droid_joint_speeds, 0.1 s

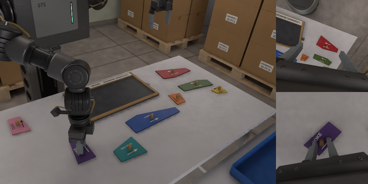R joints 98 16 -119 66 -68 18 -82, 636 -217 21, 0 0 -100, -69 73 0, 28. L joints -15 135 23 123 -65 36 147, 391 416 267, 0 0 -100, 0 100 0, 110. Torso joints 705. Base. Camera 1181 -538 691, -56 60 -57, 69 72 8

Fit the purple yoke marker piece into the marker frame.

[0.00, -0.01, 0.00, -0.01, 0.00, 0.00, 0.00, 1.00, 0.00, 0.00, 0.00, 0.00, 0.00, 0.00, 0.00, 0.00, 0.000, 0.000, 0.000, 0.00]
